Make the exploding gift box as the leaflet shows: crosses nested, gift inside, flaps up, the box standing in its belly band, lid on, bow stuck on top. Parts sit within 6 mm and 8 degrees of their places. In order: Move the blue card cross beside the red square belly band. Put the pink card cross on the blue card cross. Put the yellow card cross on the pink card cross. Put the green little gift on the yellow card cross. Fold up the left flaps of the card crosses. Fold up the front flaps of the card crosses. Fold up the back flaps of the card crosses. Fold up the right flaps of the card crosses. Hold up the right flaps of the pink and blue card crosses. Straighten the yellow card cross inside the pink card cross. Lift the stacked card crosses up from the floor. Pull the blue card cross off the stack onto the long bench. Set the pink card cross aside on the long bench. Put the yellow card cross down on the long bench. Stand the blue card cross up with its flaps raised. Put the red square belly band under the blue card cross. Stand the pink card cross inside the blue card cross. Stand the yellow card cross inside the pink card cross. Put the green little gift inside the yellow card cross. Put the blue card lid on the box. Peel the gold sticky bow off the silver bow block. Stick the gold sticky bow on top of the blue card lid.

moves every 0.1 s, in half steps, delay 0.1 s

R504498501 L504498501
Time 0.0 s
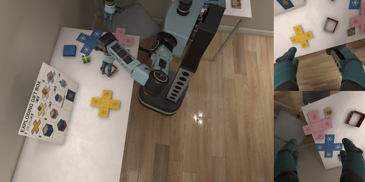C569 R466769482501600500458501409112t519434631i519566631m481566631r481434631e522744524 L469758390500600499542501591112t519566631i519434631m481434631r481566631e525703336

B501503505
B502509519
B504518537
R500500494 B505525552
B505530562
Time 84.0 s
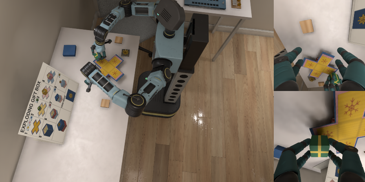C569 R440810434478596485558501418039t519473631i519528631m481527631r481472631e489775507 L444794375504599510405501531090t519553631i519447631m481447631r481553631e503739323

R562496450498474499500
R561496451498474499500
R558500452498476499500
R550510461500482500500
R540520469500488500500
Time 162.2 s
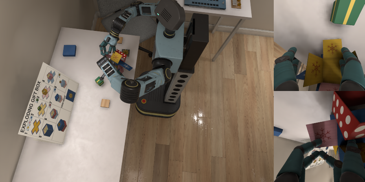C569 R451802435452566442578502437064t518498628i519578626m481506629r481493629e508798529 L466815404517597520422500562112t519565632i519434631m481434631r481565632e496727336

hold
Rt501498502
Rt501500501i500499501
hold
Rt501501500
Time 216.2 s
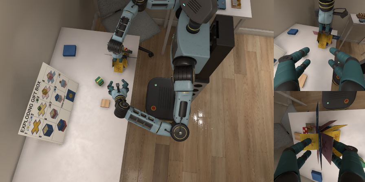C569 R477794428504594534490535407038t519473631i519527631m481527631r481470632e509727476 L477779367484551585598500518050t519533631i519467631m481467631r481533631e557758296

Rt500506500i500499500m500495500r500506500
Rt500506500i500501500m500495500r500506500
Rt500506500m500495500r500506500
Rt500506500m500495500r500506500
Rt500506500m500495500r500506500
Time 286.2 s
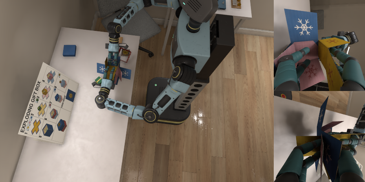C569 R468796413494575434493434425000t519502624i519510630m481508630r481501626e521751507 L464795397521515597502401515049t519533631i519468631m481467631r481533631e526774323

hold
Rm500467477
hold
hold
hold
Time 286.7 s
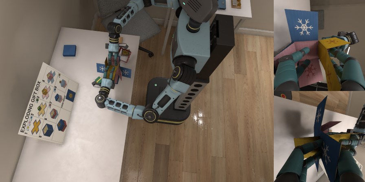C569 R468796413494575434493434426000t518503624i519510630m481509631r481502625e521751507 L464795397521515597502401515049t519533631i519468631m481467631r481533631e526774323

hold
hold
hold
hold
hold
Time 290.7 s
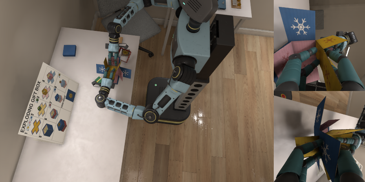C569 R467796413494575434493434425000t519502624i519511631m481510632r481502625e521750507 L464793397521515597502401515009t519512631i519487631m481494631r481511631e526774322

Lt500499499i500502499m500502499r500498499
Lt500493497i500511496m500511495r500490495
Lt500488495i500518492m500519490r500483491
Lt500487494i500520490m500522487r500479488
Li500515492m500522487
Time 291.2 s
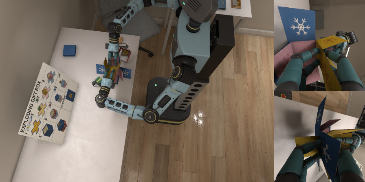C569 R467796413494575434493434426000t519503624i519511631m481510632r481502625e521750507 L464794397521516597502401515000t519508629i519495629m481495631r481508630e526774322

hold
hold
hold
Li500513493
hold
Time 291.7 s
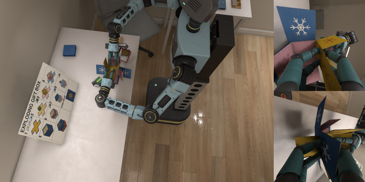C569 R467795413494575434493434426000t519503624i519511631m481510632r481502625e521750507 L464794397521516596502401516000t519507629i519495628m481496630r481507630e526774322

hold
hold
hold
hold
hold
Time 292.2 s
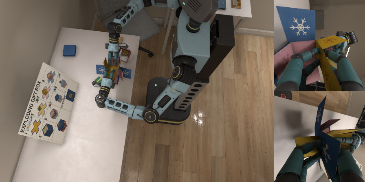C569 R467796413494575434493434426000t519503624i519512631m481510632r481502625e521751507 L464794397521516596502401516000t519507629i519495628m481496630r481507630e526774322

hold
Rm500465475r500523482
hold
hold
hold
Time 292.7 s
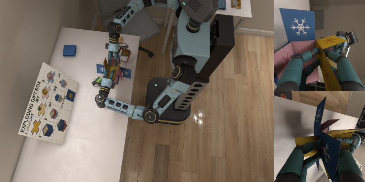C569 R467795413493575434493434426000t519503624i519512631m481510632r481502625e521750507 L464794397521516596502401516000t519507629i519495628m481496630r481508630e526774322

hold
hold
hold
hold
hold
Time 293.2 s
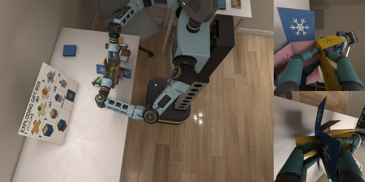C569 R467796413494575434493434426000t519503624i519512631m481510632r481502625e521751507 L464794397521516596502401516000t519507629i519495628m481496630r481508630e526774322

hold
hold
hold
Rt499512492m500466476r500522483 Lr500479488
hold
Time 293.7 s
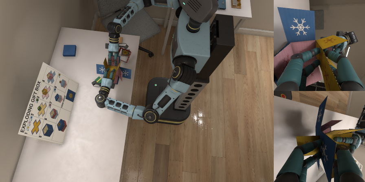C569 R467796413494575434493434426000t519503624i519510631m481509631r481502625e521750507 L464793397521516597502401516000t519507629i519495628m481496630r481508630e526774322

Rm500467478r500524482
hold
Rt500514491i500470480m500469478r500524481
hold
hold
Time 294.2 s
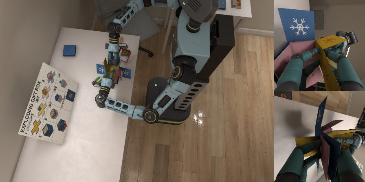C569 R468796413494575434493434425000t518503624i519509630m481508631r481502626e521750507 L464793397521516597502401516000t519507629i519495628m481496630r481508631e526774322

hold
Rt500513491i500468478m500466476
hold
hold
Ri500469479m500467478
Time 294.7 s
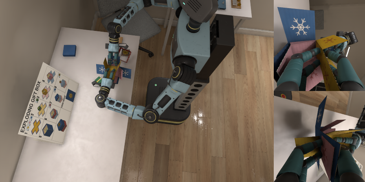C569 R468796413494575434493434425000t518502625i519511631m481509631r481502626e521750507 L464793397521516597502401516000t519507629i519495628m481496630r481508631e526774322

Li500512494m500519489r500478487
hold
hold
Rt500518488m500464475r500528477
Rm500465476r500532475
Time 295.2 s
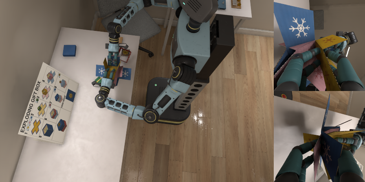C569 R468796413494575434493434425000t518496628i519512631m481510632r481495629e521750507 L464793397521516596502401516000t519507629i519495628m481497630r481508631e526774322

Ri500472482m500471480r500527478
hold
Lr500477486
hold
Ri500470481m500469479r500525480
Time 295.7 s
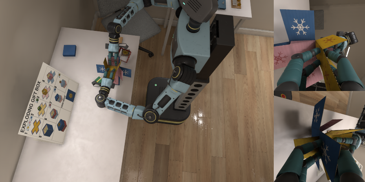C569 R468796413494575434493434425000t518502625i519509630m481508631r481502626e521750507 L464793397521516597502401516000t519507629i519495628m481497630r481508631e526774322

hold
hold
hold
hold
R502496501t500510493i500477487m500476486r500518487
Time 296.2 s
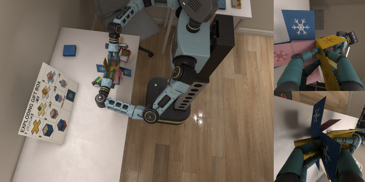C569 R467796413494575434493434425000t518503624i519510631m481509631r481502625e521750507 L464794397521516597502401516000t519507629i519495628m481497630r481508631e526774322

R502496501t500503498i500493497m500492497r500505497
R502492501t500499500i500501500m500501500r500499500
R502492501t500497501i500503500m500503500r500497501
R503492499t500494501i500504500m500506499r500494501
Rt500485504i500508499m500509499r500485503
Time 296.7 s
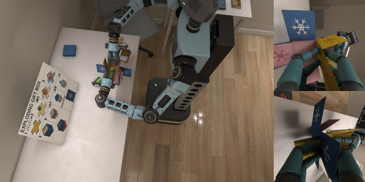C569 R467795413494575434493434425000t518500625i519514632m481513632r481499626e521750507 L464793397521516597502401516000t519507629i519495628m481497630r481508631e526774322

Rt500482505m500508499r500482504
Rt500484504i500506499m500505499r500483503
Rt500494502i500502500m500501500r500492502
Rt500500501i500495499m500493499r500501501
Rt500516496i500475494m500475493r500523494
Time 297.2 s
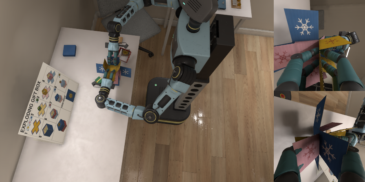C569 R467793413493574433493433426040t518474631i519530631m481529631r481472631e521750507 L464794397521516596502401516000t519506628i519494629m481495630r481506630e526774322

Rt500525491i500460484m500460483r500536485 Lt500492497i500515493r500480488
R503502499t500526489i500460481m500460480r500539480
R502494504t500516492i500475486m500475486r500527485
R503488509t500486507i500517508m500517508r500485507
R502498501t500484508i500519508m500519508r500483508 L503498502
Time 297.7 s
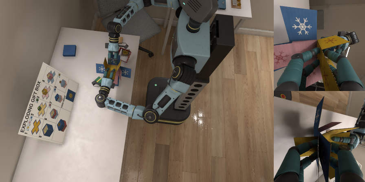C569 R467794413494575434493434426000t518494624i519505625m481505625r481495625e521750507 L464793397521516597502401515000t519507629i519495629m481495630r481507630e526774322

Rt501482508i500522508m500522508r500479508 L503498502
Rt500495502i500510503m500510503r500492503
R503502499t500501499i500500499m500500499r500500499
Rt500504498i500495498m500495498
Rr500504499
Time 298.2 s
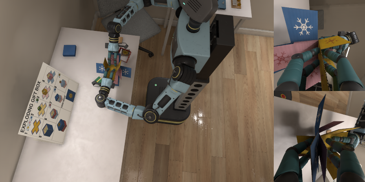C569 R467794413494575434493434425028t518479632i519523632m481523632r481478632e521750507 L464793397521516597502401515000t519507629i519495629m481495630r481507630e526774322

Rr500503499
hold
hold
hold
hold
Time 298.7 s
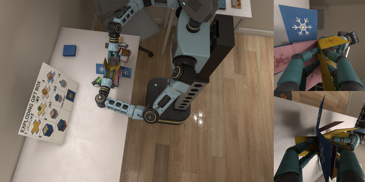C569 R467794413494575434493434425023t519480631i519520631m481519631r481481631e521750507 L464793397521516597502401516000t519507629i519495629m481495630r481507630e526774322

hold
hold
hold
Rr500499501
hold
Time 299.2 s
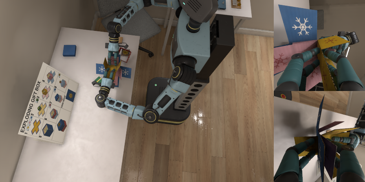C569 R467794413494575434493434425023t519480631i519520631m481519631r481482631e521750507 L464793397521516597502401516000t519507629i519495629m481495630r481507630e526774322

hold
hold
hold
Rr500499500
R502496504t500491500i500508500m500509500r500489500 Lt500490495
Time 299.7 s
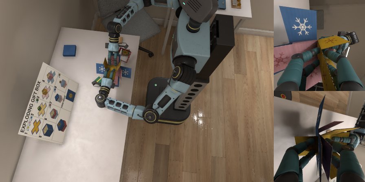C569 R467794413493575434493434425023t519480631i519520631m481519631r481481631e521750507 L464793397521516597502401516000t519507629i519495629m481495630r481507630e526774322

R503488509r500488500
R505480518t500493500i500507500r500491500
R506472528m500503500
R507466533
R508460536r500501500
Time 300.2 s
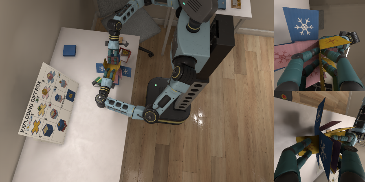C569 R468791416493575434493434425039t519472631i519527631m481528631r481471631e522749509 L464793397521515597502401515000t519507629i519495629m481495630r481507630e526774322

R506458535
R504456534
R504458534496500499500
R504456534488500500500
R504460534483502501500
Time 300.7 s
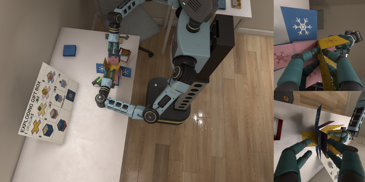C569 R468782423493574433493433426040t519472631i519528631m481528631r481472631e525746514 L464793397521515597502401515000t519507629i519495629m481495630r481507630e526774322

R506462528477502502500
R506470523477502502500
R505476515480500501500
R503484509484500502500
hold
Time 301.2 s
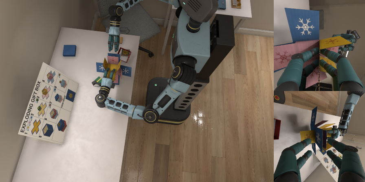C569 R469776427492564424493423437040t519472631i519528631m481528631r481472631e530747520 L465793397521515597502401515000t519507629i519495629m481495630r481506630e526774322

hold
hold
Lt500491495i500514491m500521488r500480488
hold
hold
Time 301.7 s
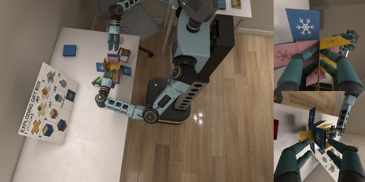C569 R469775428491562422493421439040t519472631i519528631m481528631r481472631e531748521 L464793397521515597502401515000t519507629i519495629m481495630r481506630e526774322

hold
hold
R503500499
hold
hold
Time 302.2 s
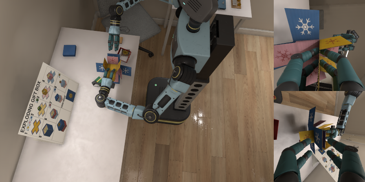C569 R469775427491562422493421439040t519472631i519528631m481528631r481472631e531748521 L464793397521515597502401515000t519506629i519495628m481495630r481506630e526774322

hold
hold
hold
hold
hold
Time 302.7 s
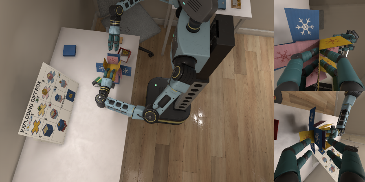C569 R469775427492562422493421439040t519472631i519528631m481528631r481472631e531748521 L464793397521515597502401515000t519506629i519495628m481495630r481506630e526774322

hold
hold
hold
hold
hold
